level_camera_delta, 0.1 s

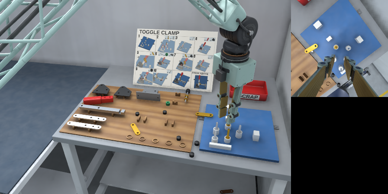R 271 635 805, 1 100 1, 45 0 -89, 36. Base. Camera 744, -3 55 83, 100 6 0

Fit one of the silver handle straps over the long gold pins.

R449501512499507500500 B500500500
